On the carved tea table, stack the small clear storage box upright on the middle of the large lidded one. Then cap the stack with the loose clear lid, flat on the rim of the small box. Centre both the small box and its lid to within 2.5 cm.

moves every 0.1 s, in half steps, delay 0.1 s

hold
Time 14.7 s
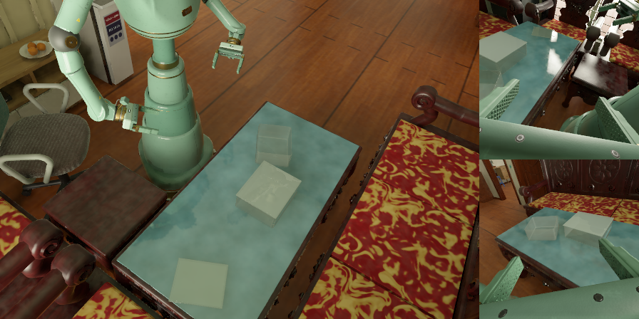C549 R438748507594532509513491401110e374660507 L504750601478543413403502526110e468680677

R500498500 L500498500
hold
Re492500492 Le496508506
Re489502490 Le494514511
Re487502486 Le493516514
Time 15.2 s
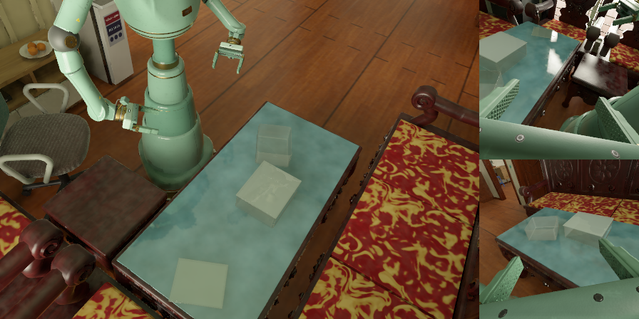C549 R438748507594533509513491401110e373660505 L504750601478543413403502526110e467681679

Re487500486 Le494516516
Re486502484 Le493520518
Re486502482 L500498500e493524518
R500498500e485502481 Le491526519
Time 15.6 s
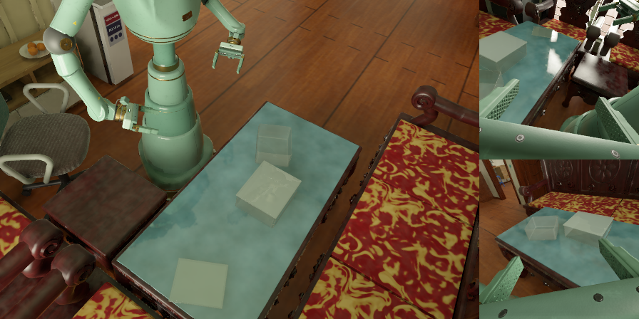C549 R438748507594533509513491401110e370660502 L504750601478543413403502526110e466685682

Re485504481 Le494528520
Re485504481 Le495530522
Re487504480 Le496530521
Re489504481 Le496530521
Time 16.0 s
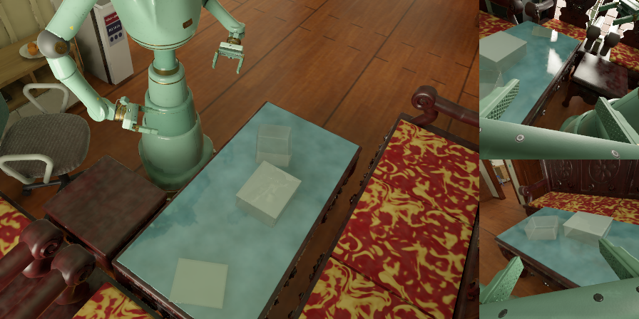C549 R438748507594533509512491401110e367661498 L504749601478543413403502525110e464692687

Re490504483 Le498530521
R498498501e492504482 L499498498e498530521
Re495504483 L499498498e500530520
Re495504483 Le502530519
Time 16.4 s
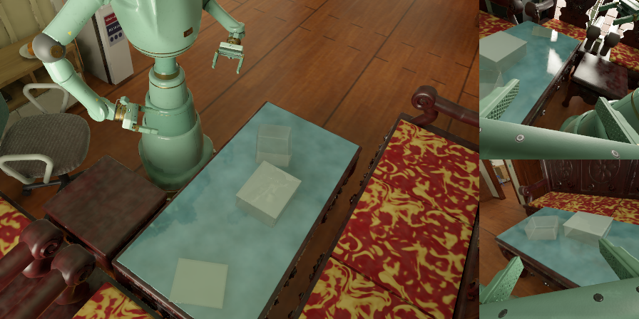C549 R438748507594533509512491401110e365662494 L504749601478543413403502525110e464698692

Re497504484 Le501530517
Re500504485 Le503528516
R500500500e500504485 Le503528516
Re502504486 L500500500e504528514
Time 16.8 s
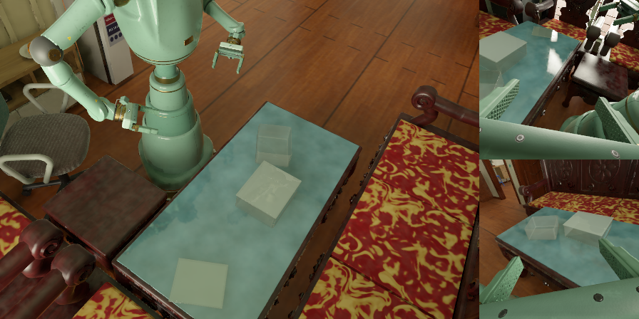C549 R438748507594533509513491401110e365662490 L504749601478543413403502525110e464704695

Re504504485 Le504528514
R500500500e505502487 Le503524512
Re504502489 Le504518509
Re504502494 L499502498e503514507
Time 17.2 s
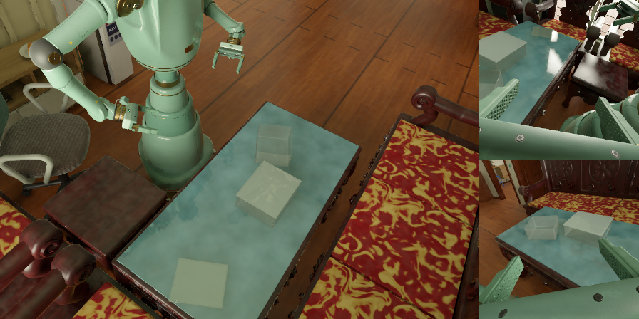C549 R438748507594533509513491401110e366662487 L504749601478543413403502525110e465709698

Re504502494 Le502512505
hold
R500502500e501502497 Le501506502
hold
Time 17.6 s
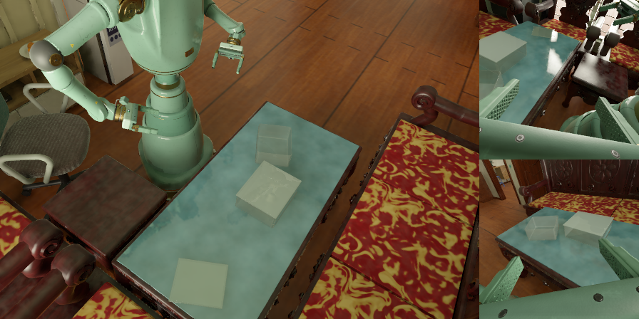C549 R438748507594532509513491401110e366663486 L504749601478543413403502525110e466711699

hold
hold
hold
R542486505500506500493 L527488516504496500500
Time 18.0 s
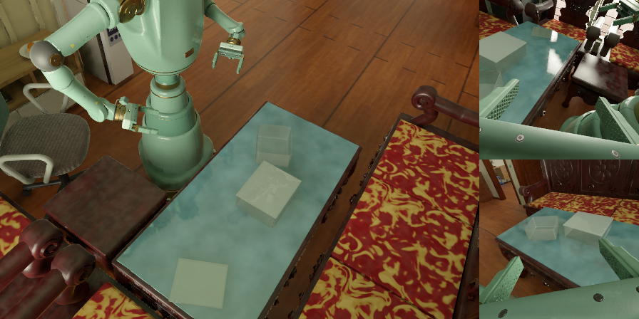C549 R439748507594533508512491401110e366663486 L504749601478543413403502525110e466711699

R584472511498512501487 L555476530507490501500
R599466515498514501500 L566472536509488500500e531484526
R598466513498514501493 L566472536508488499500
R595468512497514499500 L564472535508488499500
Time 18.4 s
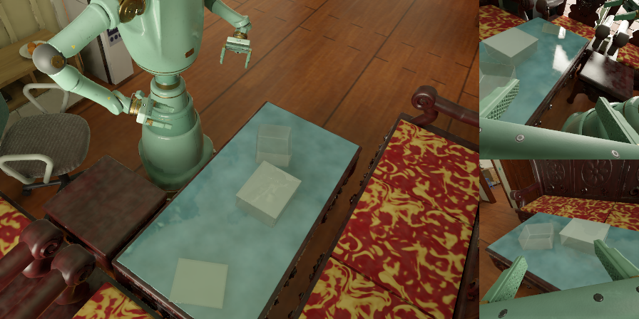C549 R458742509595533499503490401090e368667487 L517744609485548414402501518110e473708704

R598466513497514499493 L566470534509488500500
R598466513498514501500 L566472534509488500500e533478520
R598466513499512503494 L566472536509486500500e530480517
R598468513500510504500 L565472537509486500500e532478518
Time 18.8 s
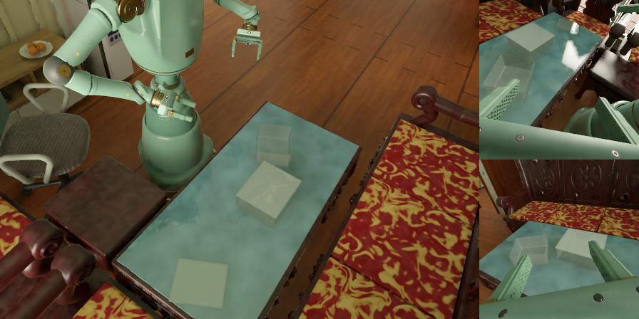C549 R479735512594533489493488401077e372681489 L531738616492554416400499508110e480703709

R598468513500510504493 L565472537508488499500e537474519
R595468512500508509500 L564472535508488499500e535474515
R596468514500508511500 L566470536509488500500e537472514
R592472516503506512500 L564472535509488500500e536472512
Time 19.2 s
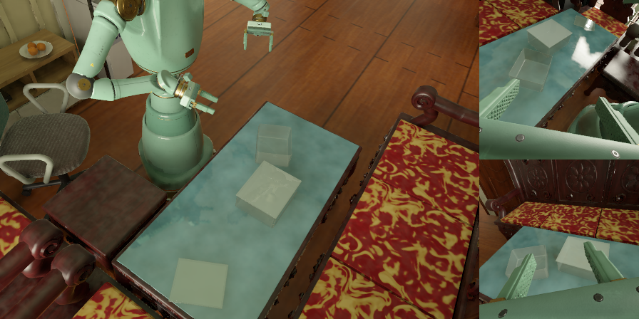C549 R503728515591539482486488402070e389694489 L547731625500561420400498498110e488697713

R595472517504504514495 L565472537509488500500e536472512
R595472517505502517500 L565472537509488500500
R594472520506500519500 L565470537508488499500
R593472518508500518500 L565470537508488499500
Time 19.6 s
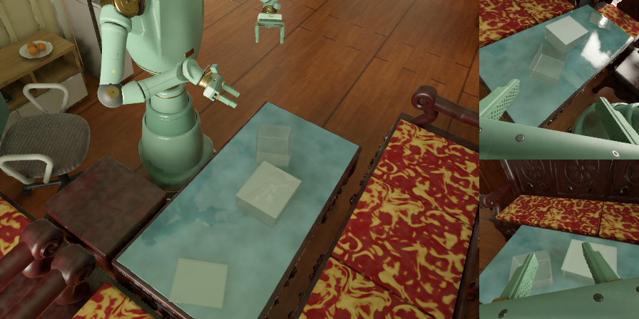C549 R521723519586549483486490402065e413700490 L559726633506565424400499490110e496690716

R593472518509498520496 L565472537511488500500
R591472518510498522500 L562472536511488500500
R591472518510496522497 L558472533508488499500
R591470518509496525500 L536482521504492500500
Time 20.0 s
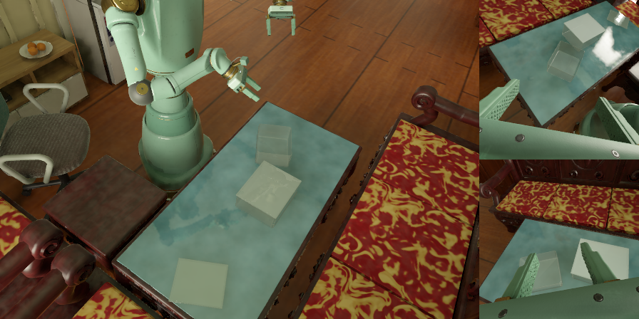C549 R542717523577562488489494401058e438696493 L573720641513570430402500482110e504682717

R591470518509496525500 L512494508
R591472518510498522500 L501500502e497508497
R586472516509498520500
R552480510506498513500
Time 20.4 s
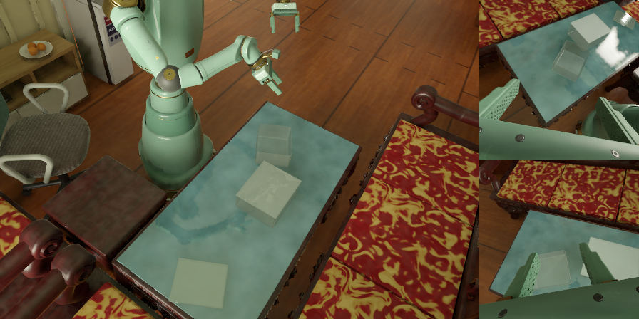C549 R562711527565576494492499400058e461684502 L574719642514571431402500480110e505682717

R517494503502500504503
hold
R497500497502500499495
hold
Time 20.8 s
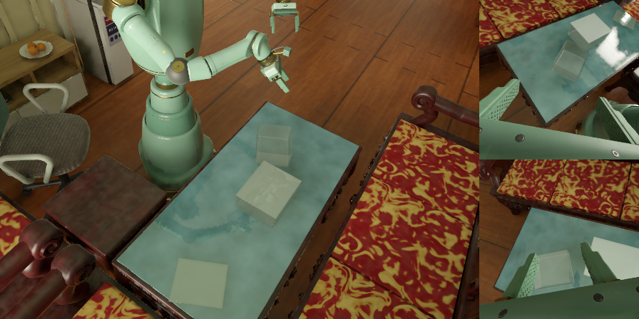C549 R564710527564577495492500400056e464682504 L574719642514571431402500480110e505682717

hold
hold
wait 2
E499498
E488482
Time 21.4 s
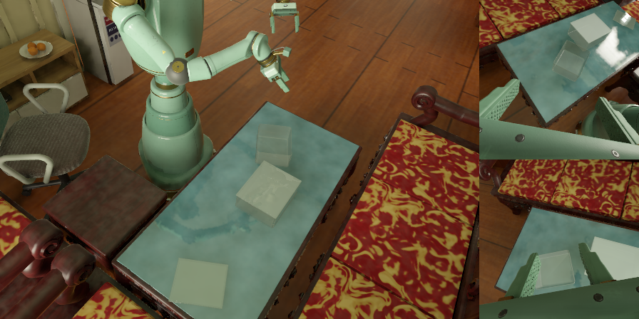C549 R564710527564577496493501400056e464682504 L574719642514571431402500480110e505682717

E468453
E445418
E427391
E419379
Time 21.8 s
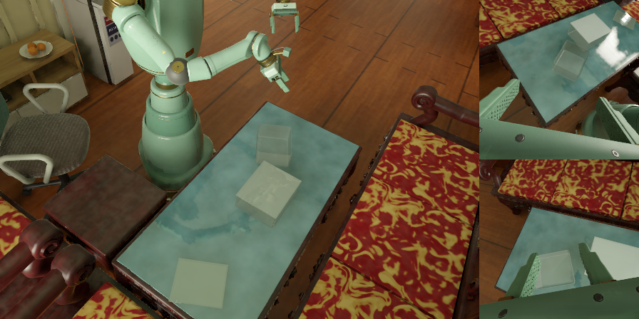C549 R564710527564577496493501400056e463682504 L574719642514571431402500480110e505682717

E423385
E438408
E461442
hold
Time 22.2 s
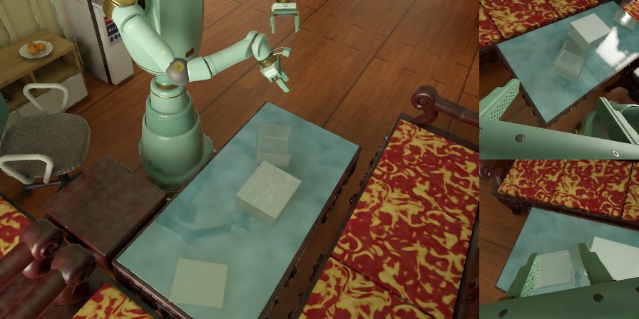C549 R564710527564577496492501400056e463682504 L574719642514571431402500480110e505682717

hold
hold
hold
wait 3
R498504499 L500502500
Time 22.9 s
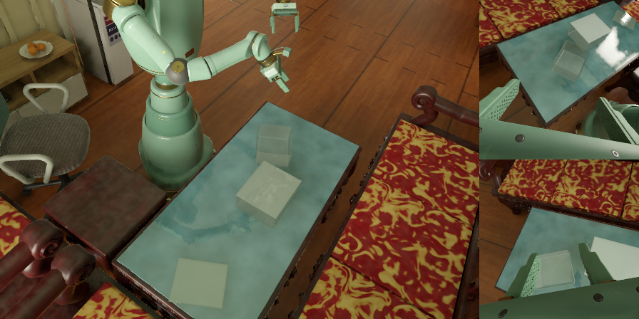C549 R564710527564577496493501400056e463682504 L574719642514571431402500480110e505682717

R498510499e501510498 L500510500e502500504
R500518500e504518495 L498518499e502504507
R500526500e503524492 L498524499e502512504
R500532500e504530491 L500530500e502520504
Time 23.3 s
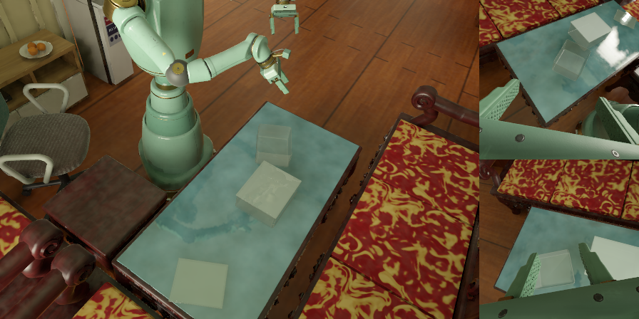C549 R564713527564577496492501400056e464686503 L574722642514571431402499480110e505684718

R500536500e504536491 L500538500e502530501
R499544502e504540491 L500544500e502534501
R500550500e504544491 L500550500e500534500
R500552500e504546491 L498552499e501538498
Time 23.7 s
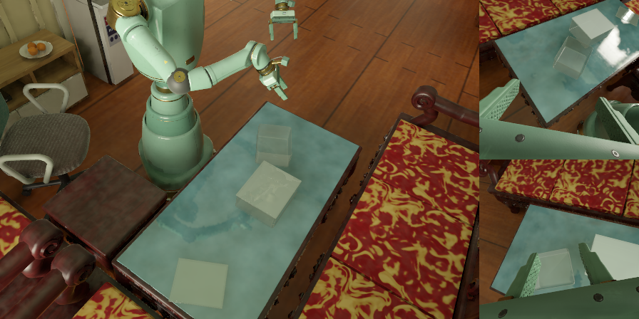C549 R564723527564577496492500400056e464695501 L575731642514571431402500480110e506690718

R498542499e504542491 L500542500e501538498
R498538499e504540491 L500538500e501536498
R500538500e506540492 L498538499e501534498
R499538502e507540490 L498538499e501536498
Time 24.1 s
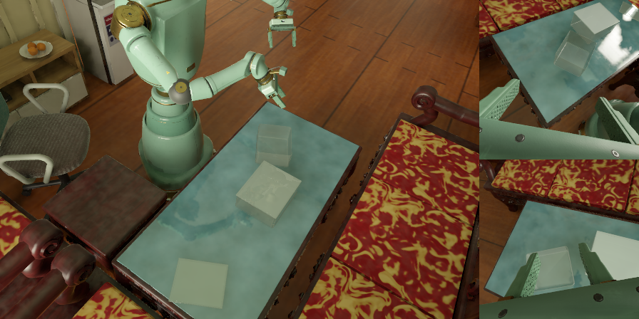C549 R564732527564577496492500400056e465704499 L575741641514571431402500480110e506698717

R499538502e507540490 L500538500e500538497
R500538500e507540490 L499538502e500538497
R498538499e507540490 L497536500502500501500e500536497
R498538499e507540490 L498536499e501536498
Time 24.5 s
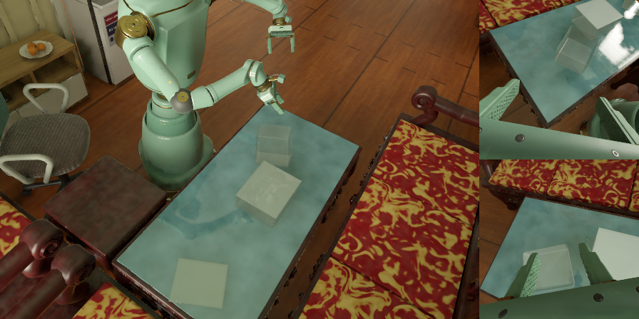C549 R565741527564577496492500400056e467713496 L574750642514571431402499480110e506707717

R500536500e510540490 L500536500e500536497
R500540500e510544490 L500542500e500538497
R499542502500500503500e508546489 L500542500e500540497
R498544499e508546489 L498542499e498540496
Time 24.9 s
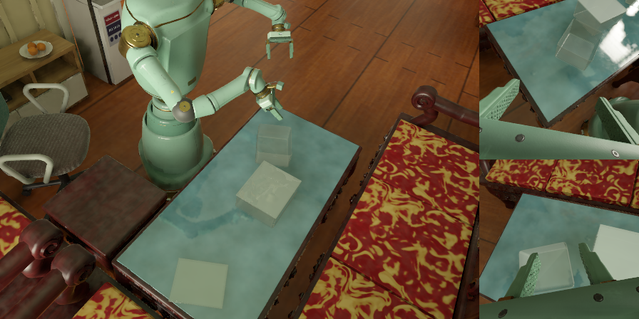C549 R564750527564577496492501400056e468722494 L575759642513571431402499480110e506715716

R500540500e508544489 L500540500e498540496
R500540500e507544488 L500540500e498540496
R500538500e507544488 L500538500e498536496
R499538502e507544488 L497540500e498536496
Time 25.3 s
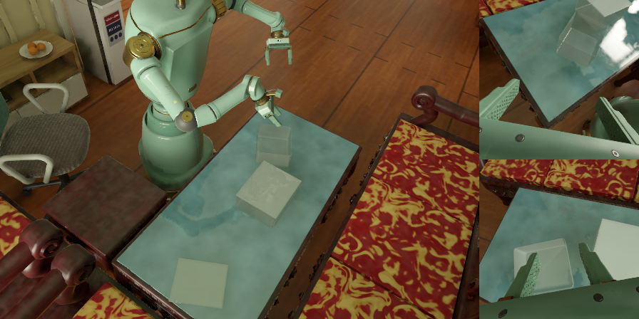C549 R565759527563578496492500400056e470732492 L575767641513571431402499480110e505723716

R500538500e510542487 L497538500e498536496
R500542500e508544486 L500540500e498538496
R498542499e508546486 L500540500e499538494
R498540499e510546487 L500542500e499538494
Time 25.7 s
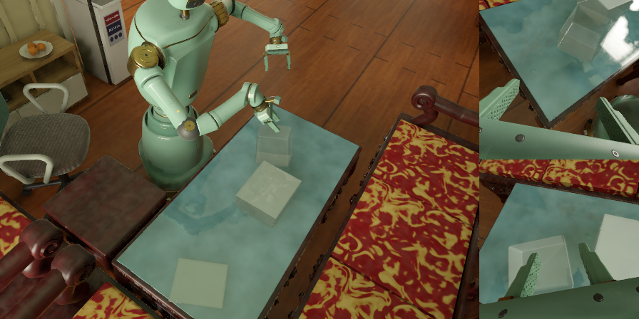C549 R565768527563578496492501400056e472742489 L575776641513571431402499480110e505731715

R500540500e510546487 L498542499e499536494
R499542502e510546487 L498542499e499536494
R499538502e510544487 L500536500e496536495
R499536502e512542487 L499536502e496534495
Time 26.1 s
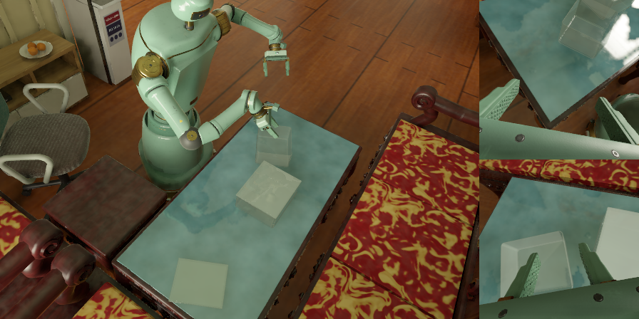C549 R564777527563578496492501400056e474751486 L575785641513571431402499480110e504739713

R500540500e512544487 L499540502e498534493
R500542500e511546486 L500542500e498536493
R498542499e511546486 L498542499e498536493
R498538499e512542487 L498538499e498532493
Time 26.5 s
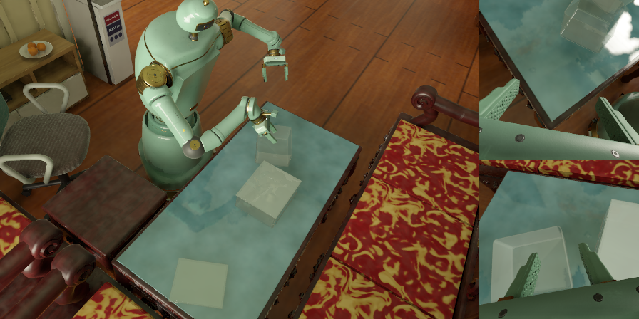C549 R564786527563577496492500400056e477761483 L575794642513571431402499480110e503747712

R499538502e512542487 L500538500e498530493
R499538502e512542487 L499538502e498530493
R499536502e514540485 L499536502e498528493
R500530500e516538485 L498532499498500499500e498526493
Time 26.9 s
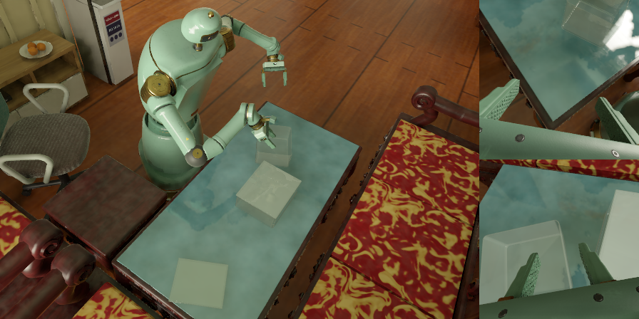C549 R564794527563577496492501400056e480770480 L575803642514571431402499480110e503753711

R500522500500500497500e516532485 L498524499e496524495
R499516502e511520488 L499518502e498514496
R497508500e508508493 L499510502
Re504498498
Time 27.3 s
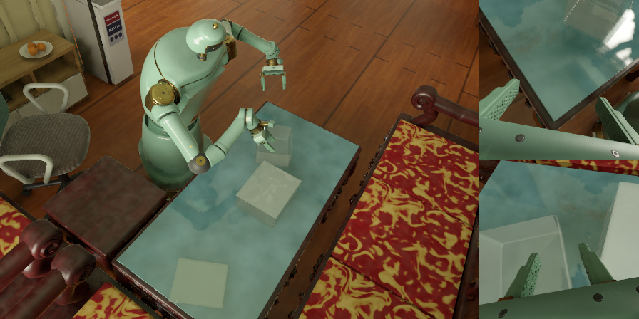C549 R564799527564577495492500400056e483775478 L575808642514571431402500480110e502757710

hold
hold
R504520501500500500497
R511538498500500500504
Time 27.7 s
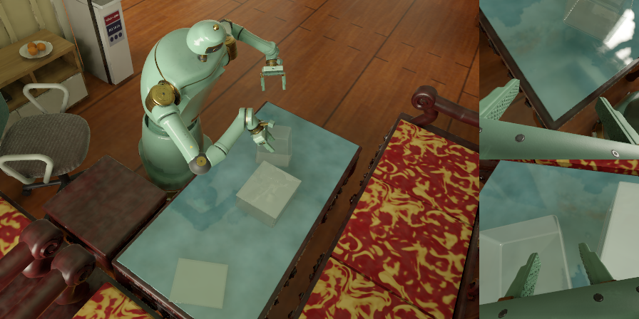C549 R564799527564577495492500400056e482775478 L574808642514571431402500480110e502757710

R514546498
R516542499500502500497
R516544499
R514544498498500499497
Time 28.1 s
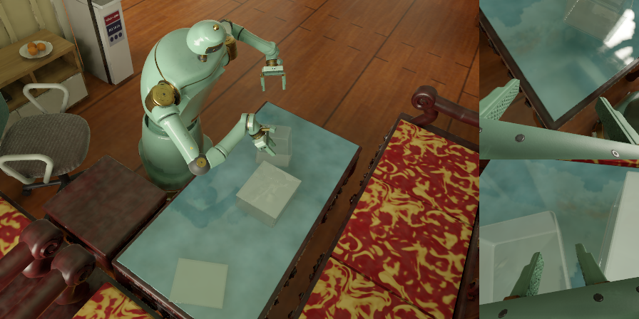C549 R568809527564577495491500400047e482779480 L574808642514571431402500480110e502757710

R512544497
R512538497
R507526500
R502508501
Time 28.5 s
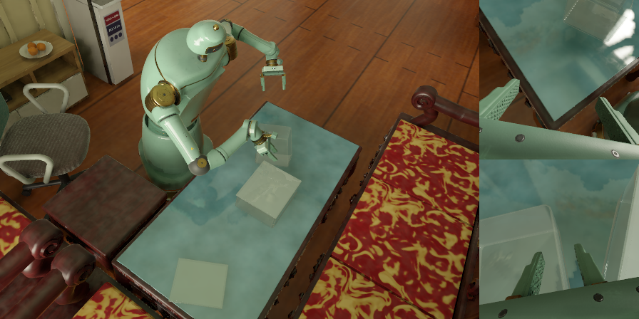C549 R571818526564577494492499400044e481783482 L574808642514571431402500480110e502757710

hold
R500498500500500500460
R500498500500500500460
R500498500500500500464
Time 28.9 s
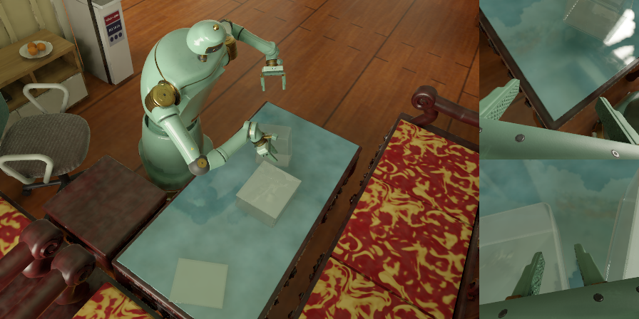C549 R571818526564577494492499400021e481782482 L574808642514571431402500480110e502757710

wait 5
R497498500
hold
hold
hold
R498466499
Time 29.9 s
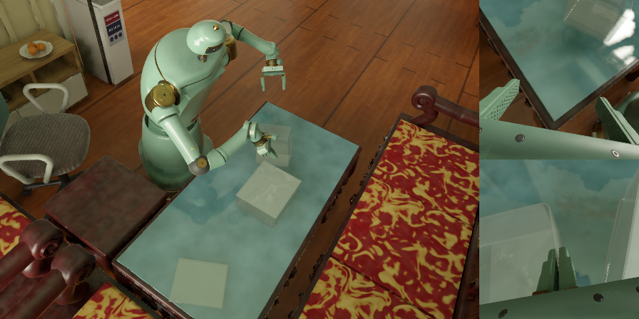C549 R571818526564577494492500400003e481782482 L574808642514571431402500480110e502757710

R498434496500502500500
R494412491
R492400481502504501500
R489398474502506501500
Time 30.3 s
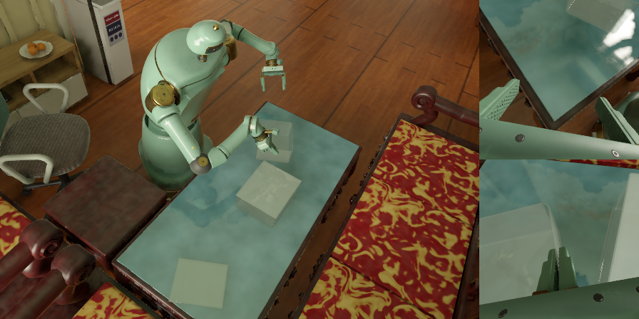C549 R570804525564577494491499400003e484774479 L574808642514571431402500480110e502757710

R490402467501508498500
R481424445501512498500
R474452422500516500500
R468476406500518500500
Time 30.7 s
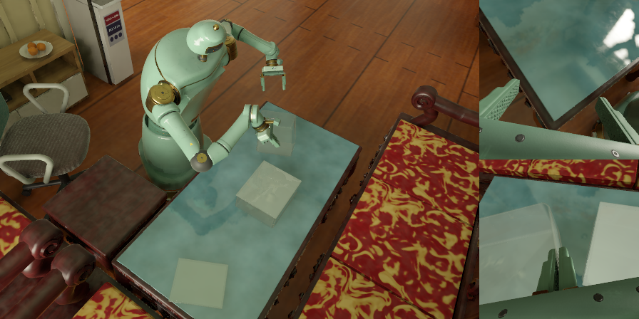C549 R567786515563577489484500401003e481765472 L574808642514571431402500480110e502757710

R466492399500520500500
R466500396500522500500e438502466
R466500399500522500500
R465500401500520500500
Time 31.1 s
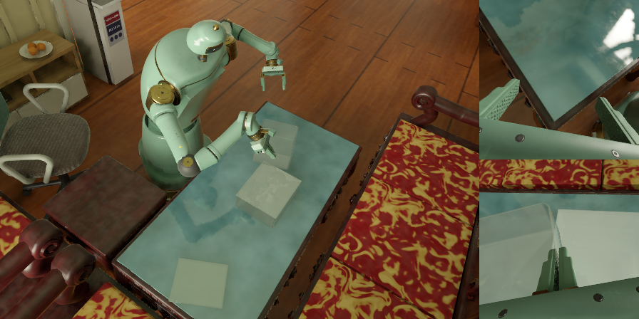C549 R560785493561577480469500405003e469764464 L574808642514571431402500480110e502757710

R465498398500520500500
R465498398501522498500
R467500402501522498500
R469506411500518500500
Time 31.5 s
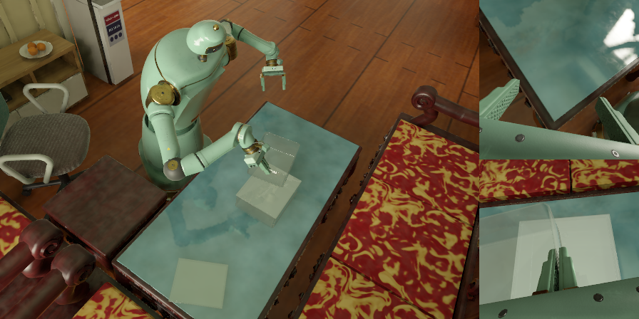C549 R552785471557577471455500411003e456762459 L574808642514571431402500480110e502757710

R473514427500514500500
R481520443500512500500
R484524458500508500500
R491516478500504500500
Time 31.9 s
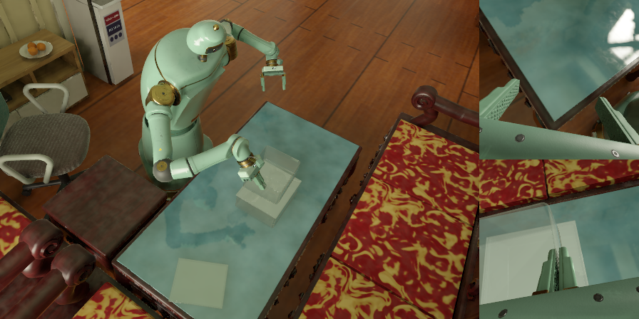C549 R547789456553577465446499416003e449763458 L574808642514571431402500480110e502757710

hold
hold
R499498502501500498500
hold
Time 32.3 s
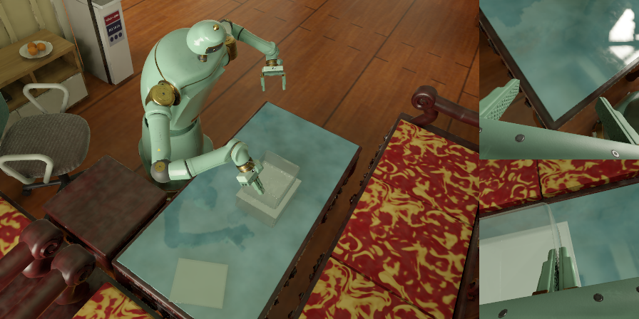C549 R547790454553577465445499416003e449763458 L574808642514571431402500480110e502757710

hold
hold
R499502502
R499508502
R500510500
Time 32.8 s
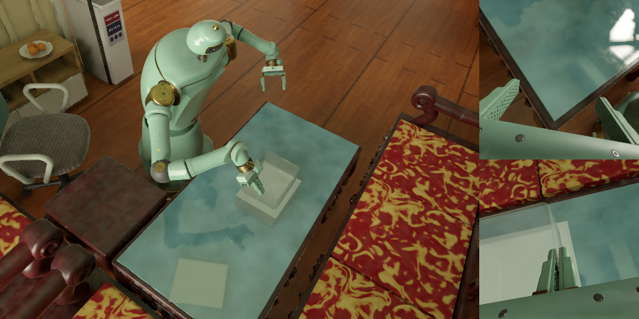C549 R547791454553577465445500416003e449764458 L574808642514571431402500480110e502757710

R500510500
R499508502
R499508502
R499510502
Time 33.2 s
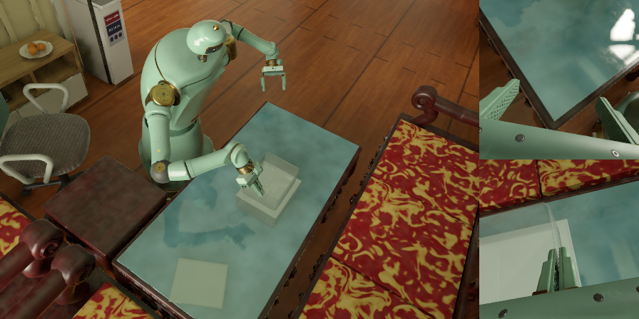C549 R547794454554577465445500416003e448765458 L574808642514571431402500480110e502757710

R500498500
hold
hold
hold
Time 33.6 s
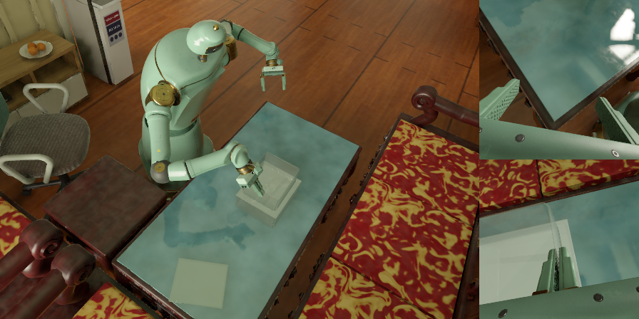C549 R547793454554577465445500416003e448765458 L574808642514571431402500480110e502757710

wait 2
R499498502500500500540
R499498502500500500540
R499500502500500500540
R500500500500500500540
R500498500500500500540
R499498502500500500540
R497498500500500500527
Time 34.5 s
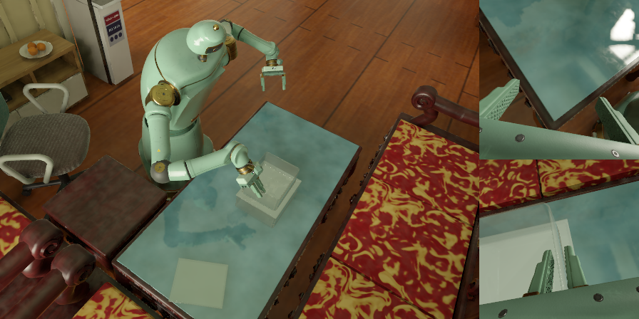C549 R547793454553577465445500416043e448765458 L574808642514571431402500480110e502757710

hold
R500500500
hold
hold
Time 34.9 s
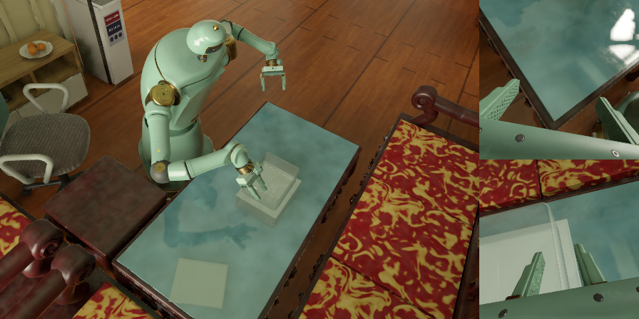C549 R547794454553577465445500416044e448765458 L574808642514571431402500480110e502757710

hold
R490468507
R477438510500502500505
R467432500501504498500
R459450481503506500513
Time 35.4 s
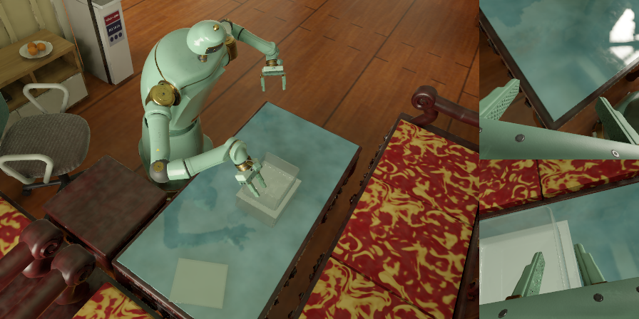C549 R544785455553576464444500417049e446760457 L574808642514571431402500480110e502757710

R452484454504510498500
R448516430505514496512
R448534420506518495500
R447536417506518495513
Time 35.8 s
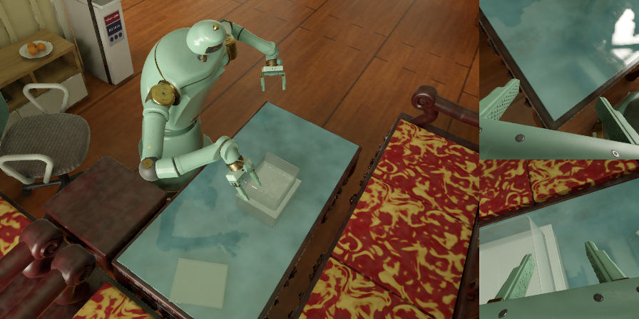C549 R534784444552577462437504422074e434758456 L574808642514571431402500480110e502757710

R447536417505518496500
R447536417502518497512
R446538419502518497500
R446536419504520498500
